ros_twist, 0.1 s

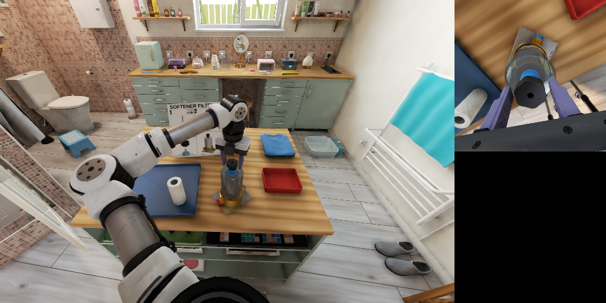R 706 -73 216, 0 0 -100, -43 -90 0, 54. Base. Head -6 40. Camera 255 -8 658, 76 -8 -64, -10 -100 0

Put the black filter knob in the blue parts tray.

twist: {linear: {x: 0.000, y: 0.000, z: 0.000}, angular: {x: 0.00, y: 0.00, z: 0.03}}
gripper: {position: 0.014}
cmd_vel: {linear: {x: 0.000, y: 0.000}, angular: {z: 0.00}}
head: {pan: 0.00, tilt: 0.00}
